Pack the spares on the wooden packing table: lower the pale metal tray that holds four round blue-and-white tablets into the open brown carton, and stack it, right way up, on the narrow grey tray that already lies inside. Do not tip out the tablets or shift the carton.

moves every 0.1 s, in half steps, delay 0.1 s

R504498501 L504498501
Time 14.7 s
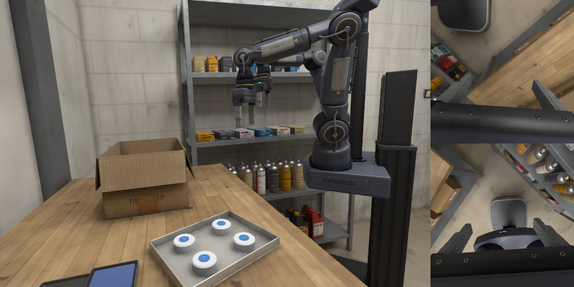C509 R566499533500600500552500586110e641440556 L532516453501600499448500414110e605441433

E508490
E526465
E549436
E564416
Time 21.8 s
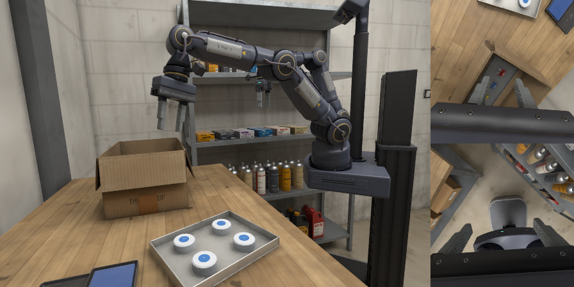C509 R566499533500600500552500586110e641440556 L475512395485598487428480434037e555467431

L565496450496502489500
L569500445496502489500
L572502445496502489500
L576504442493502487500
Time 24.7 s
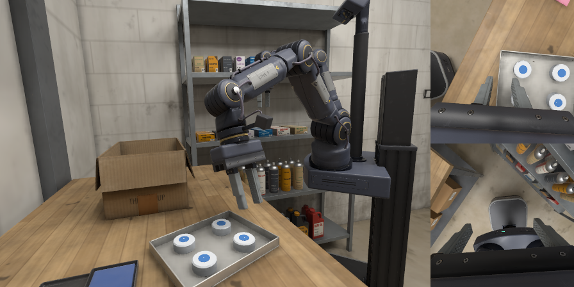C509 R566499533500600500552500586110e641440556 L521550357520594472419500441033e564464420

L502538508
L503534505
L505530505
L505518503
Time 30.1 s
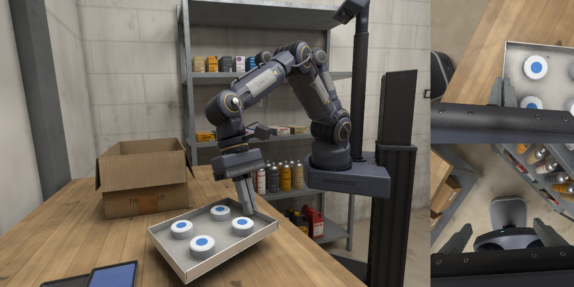C509 R566499533500600500552500586110e641440556 L521554359521594472419501441003e563465421

L500488500497500505500
hold
hold
hold
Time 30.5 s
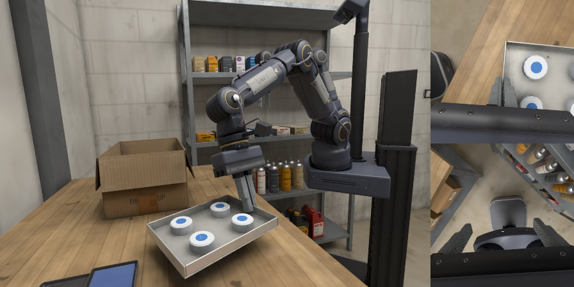C509 R566499533500600500552500586110e641440556 L521553359520594472419500441003e564464421

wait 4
L502494500
L502494498
hold
hold
hold
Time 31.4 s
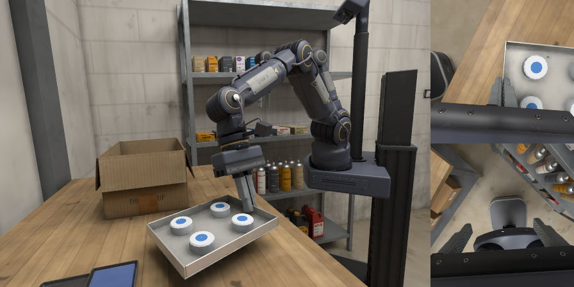C509 R566499533500600500552500586110e641440556 L521553358520594472419500441003e563464421

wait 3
R504496501
L502492502
R502496502
R502496502e498494498 L500490500e498498498
R502494502e498492498 L500490500e495498497
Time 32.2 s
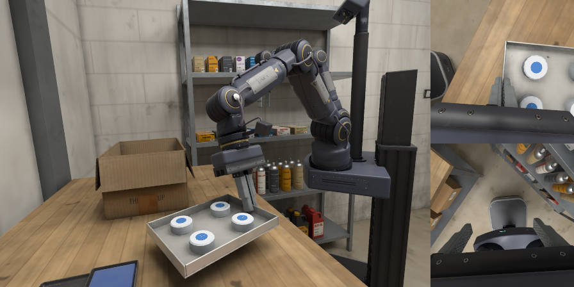C509 R566498533500600500552500586110e641440556 L521552359520594472419500441003e564464421

R504494499e498494498 Le498496498
R504494499e498496498 L504492501
R504494501e498494500 L502488502
R504492501e498494500 L502486500
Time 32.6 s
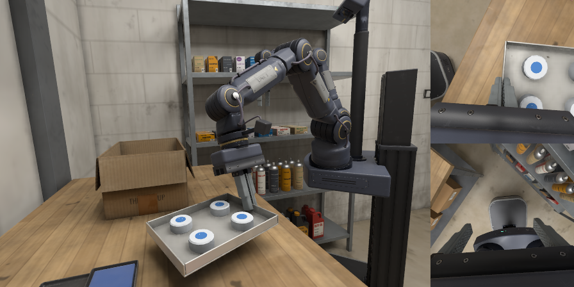C509 R566497533500600500552500586110e641439556 L521551359520594472419500441003e563463421

R502492502e498494498 L500488500
R502492502e498494498 L502490500
R502492502e498492498 L502488500
R504492501e498492498 L502488500
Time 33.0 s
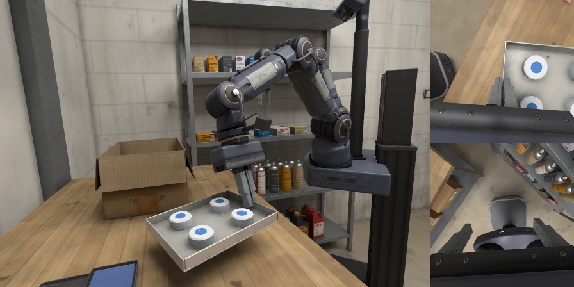C509 R566496533500600500552500586110e641438556 L521550359520594472419500441003e563462421

R504490501e498492498 L502486500
R504490501e498492498 L502486502
R504490501e498492498 L502486502
R504490499e498490498 L500486500
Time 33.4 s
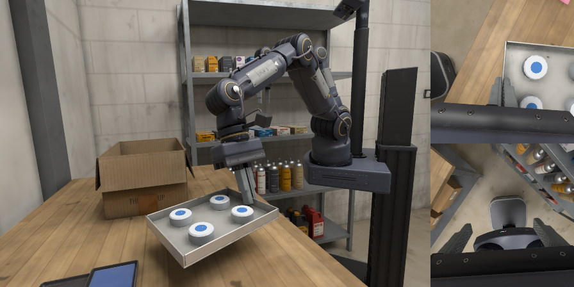C509 R566494533500600500552500586110e641436556 L521548358520594472419500441003e564460421

R502488500e498490498 L500486500
R502488502e498490498 L502484500
R504490501e498492500 L502486502
R504488501e498490500 L502484502
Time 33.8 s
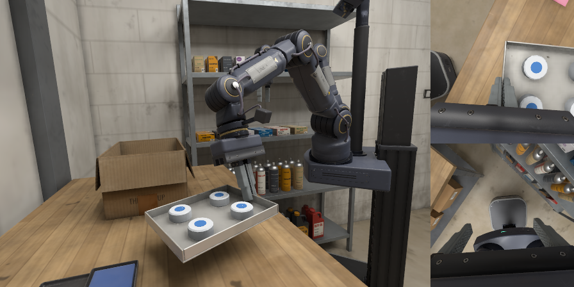C509 R566492533500600500552500586110e641434556 L521546358520594472419500441003e563458421

R502488502e498490498 L502484500
R502488502e498490498 L502484500
R504488501e498490498 L502484500
R504488501e498488498 L500484502
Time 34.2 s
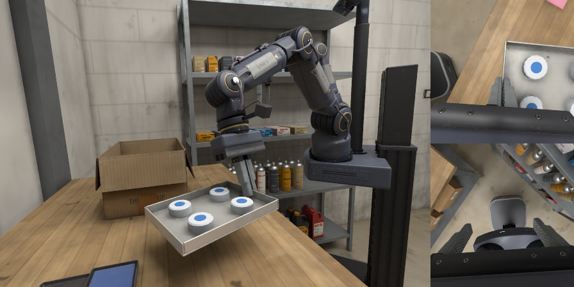C509 R566490533500600500552500586110e641432556 L521544358520594472419500441003e564455421

R504488501e498488498 L500484500
R504488501e498490498 L502484500
R502488502e498490498 L502484500
R502488502e498490498 L502484502
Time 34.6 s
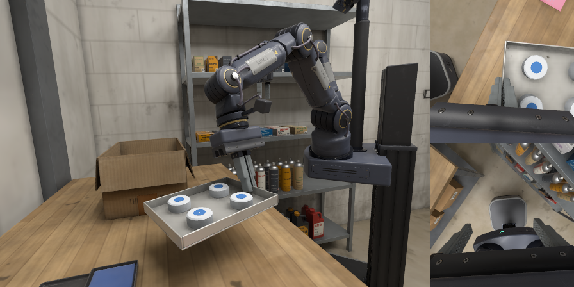C509 R566488533500600500552500586110e641429556 L521541358520594472419500441003e563453421

R504488499e498490498 L502484502
R504488499e498490500 L502484500
R504486501e498488500 L502484500
R502488502e498490498 L502484500
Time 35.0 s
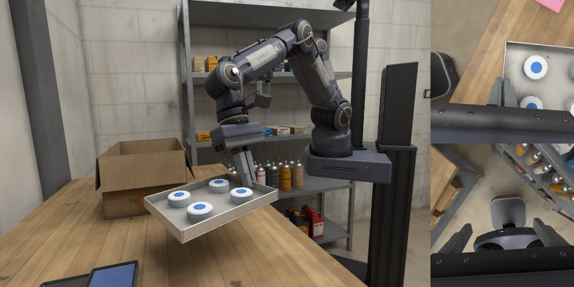C509 R566485533500600500552500586110e641427556 L521539359520594472419500441003e564451421

R502488502e498490498 L502484502
R504488501e498490498 L502484500
R504488501e498490498 L502484500
R504490501e498490498 L502486500
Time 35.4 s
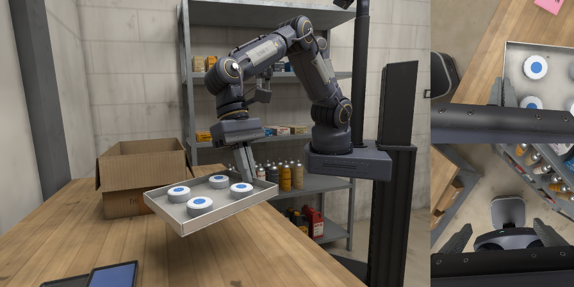C509 R566483533500600500552500586110e641424556 L521537359520594472419500441003e564448421

R502490502e498490498 L500486502
R504490501e498492498 L500486502
R504490501e498492498 L502486502
R504490501e498492498 L502486500
